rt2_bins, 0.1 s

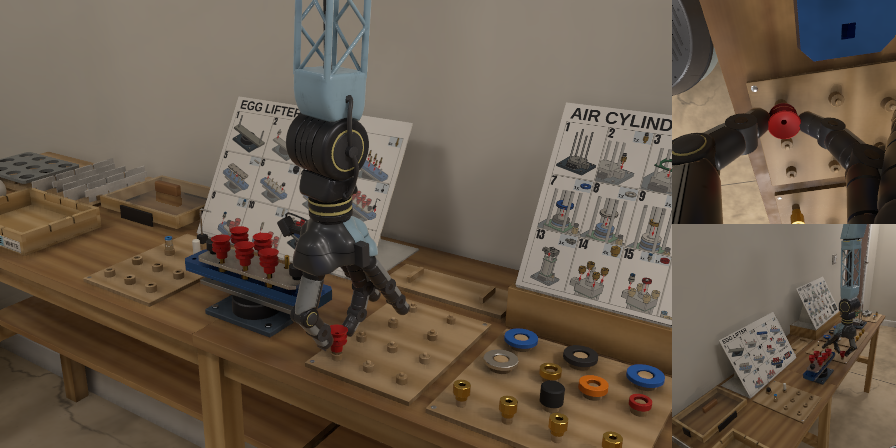R 548 -196 838, 5 -1 -100, 97 -23 5, 24, tips 0 -25 176, 30 109 170, 0 23 178, -30 109 170. Base. Camera -279 -722 1381, 79 50 -36, 53 -85 -1

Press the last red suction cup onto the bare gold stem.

0 128 128 132 128 128 128 239 128 128 128 128 128 128 128 128 128 128 128 128 128 128 128
